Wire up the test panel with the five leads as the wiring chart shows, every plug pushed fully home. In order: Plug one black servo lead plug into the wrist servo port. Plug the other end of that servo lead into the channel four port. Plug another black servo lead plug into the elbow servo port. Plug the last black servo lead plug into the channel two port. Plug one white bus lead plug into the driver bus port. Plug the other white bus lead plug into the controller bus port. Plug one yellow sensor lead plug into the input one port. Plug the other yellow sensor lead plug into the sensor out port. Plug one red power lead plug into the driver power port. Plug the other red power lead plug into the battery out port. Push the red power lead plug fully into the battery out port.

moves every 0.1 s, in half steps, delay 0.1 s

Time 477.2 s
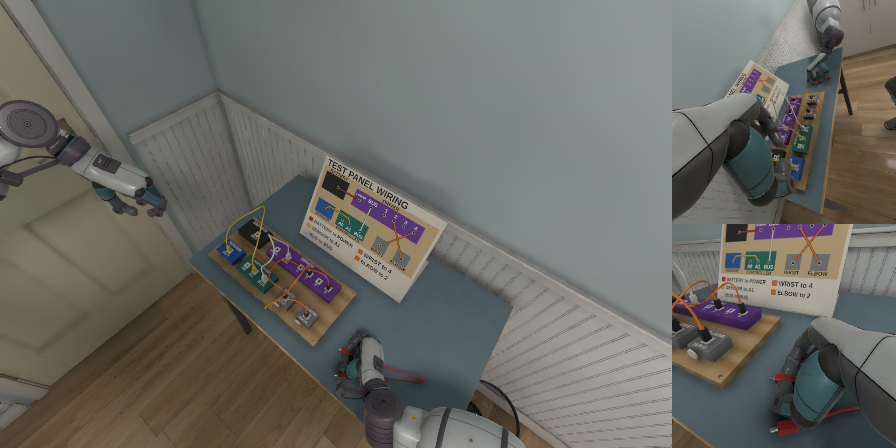C552 R515730309452582531550497587000t525542632i527570635m509555579e618638218 L393645365500600500400500502010t524463633i526420635m509446593e306606279

R499510502509498518500m500500501
R499510502507500511500i500498499m500499502
hold
Rt499502500m500499502
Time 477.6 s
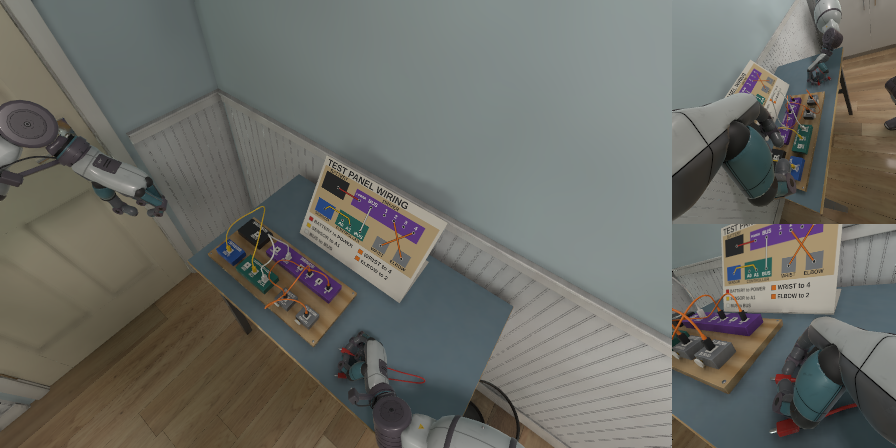C552 R515729309442573535549498587000t525542632i527570635m509556580e619638214 L393645365500600500400500502010t524463633i526420635m509446593e306606279

hold
hold
Rt499507498i501493497m500500502 Lt500505500i499496500
Rt500513495i502488493 Li499495500
Rt501518492i504483490m500501500
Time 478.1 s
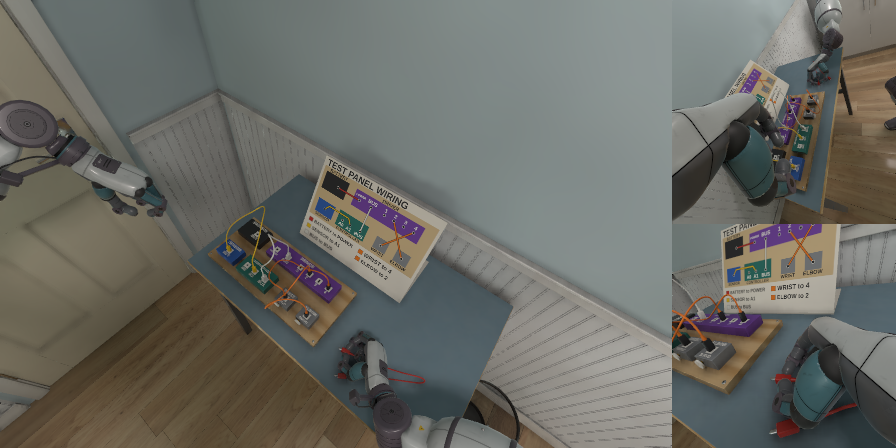C552 R515730309441573536550497587000t526542632i527570635m509555582e619638214 L393645365500600500400500502011t524464633i526419635m509446593e306606279

Rm500501498
Rt501519492i504483490m500501497
Rm500500497
R499506502
R499500502
